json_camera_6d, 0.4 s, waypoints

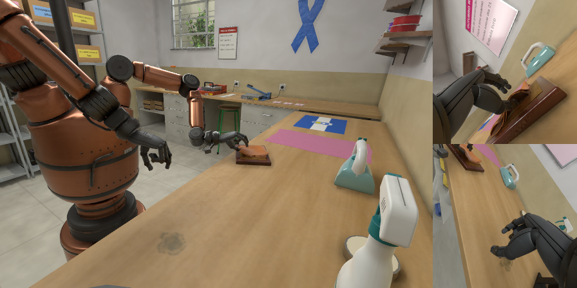R -162 62 579, 9 93 36, 100 -9 -2, 21, tips 13 16 104, 12 63 105, 5 36 63, -8 34 56. L 121 15 927, 76 62 19, -64 70 31, 22, tips 12 -22 104, 20 -57 105, 5 -57 105, -8 -34 55. Camera 1246, 2 -93 -36
{"right": {"position": [-0.162, 0.062, 0.579], "rotation": [-0.015, -0.361, 0.932, 0.996, -0.086, -0.018], "gripper": 0.021, "thumb": [0.013, 0.016, 0.104], "index": [0.012, 0.063, 0.105], "middle": [0.005, 0.036, 0.063], "ring": [-0.008, 0.034, 0.056]}, "left": {"position": [0.121, 0.015, 0.927], "rotation": [-0.057, 0.358, -0.932, -0.643, 0.701, 0.309], "gripper": 0.022, "thumb": [0.012, -0.022, 0.104], "index": [0.020, -0.057, 0.105], "middle": [0.005, -0.057, 0.105], "ring": [-0.008, -0.034, 0.055]}}

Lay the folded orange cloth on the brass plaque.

{"right": {"position": [-0.162, 0.062, 0.579], "rotation": [-0.015, -0.361, 0.932, 0.996, -0.086, -0.018], "gripper": 0.021, "thumb": [0.013, 0.015, 0.104], "index": [0.012, 0.062, 0.105], "middle": [0.005, 0.036, 0.063], "ring": [-0.008, 0.035, 0.055]}, "left": {"position": [0.093, 0.013, 0.928], "rotation": [-0.057, 0.359, -0.932, -0.643, 0.701, 0.310], "gripper": 0.022, "thumb": [0.012, -0.022, 0.104], "index": [0.020, -0.056, 0.105], "middle": [0.005, -0.056, 0.105], "ring": [-0.008, -0.034, 0.055]}}
